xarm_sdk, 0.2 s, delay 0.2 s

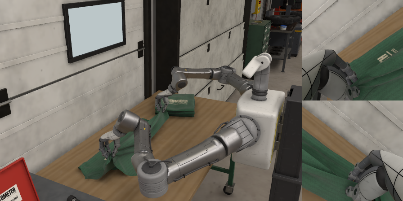R 652 -253 922, 0 0 -100, 100 3 0, 3, tips 17 43 133, 25 62 135, 7 62 136, -11 57 131. L 634 320 922, -1 0 -100, -100 -3 1, 5, tips 17 -41 133, 24 -62 135, 6 -63 135, -11 -59 132. Base. Camera -131 1348 1697, 44 -82 -37, -88 -47 -1
right.set_servo_cartesian([651.9, -253.3, 922.0, -179.9, -0.2, 91.6])
right.set_gripper_position(24)
right.move_thumb(17.3, 42.8, 133.3)
right.move_index(24.7, 61.6, 134.9)
right.move_middle(7.0, 62.2, 135.8)
right.move_ring(-11.1, 56.8, 131.4)
left.set_servo_cartesian([634.0, 319.8, 922.4, 179.6, -0.2, -88.0])
left.set_gripper_position(42)
left.move_thumb(17.0, -41.1, 133.4)
left.move_index(24.4, -62.1, 135.3)
left.move_middle(6.4, -62.6, 135.1)
left.move_ring(-10.9, -58.9, 131.9)
base.move(0.0, 0.0, 0.0)

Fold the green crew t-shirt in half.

right.set_servo_cartesian([678.6, -252.8, 951.8, -180.0, -0.2, 91.6])
right.set_gripper_position(0)
right.move_thumb(18.3, 55.8, 128.4)
right.move_index(23.5, 53.8, 132.0)
right.move_middle(6.6, 57.0, 133.5)
right.move_ring(-11.1, 56.2, 131.4)
left.set_servo_cartesian([660.0, 320.0, 953.2, 179.8, -0.1, -87.9])
left.set_gripper_position(0)
left.move_thumb(18.1, -54.6, 128.9)
left.move_index(23.3, -53.1, 132.3)
left.move_middle(5.9, -58.8, 133.3)
left.move_ring(-10.9, -57.1, 131.3)
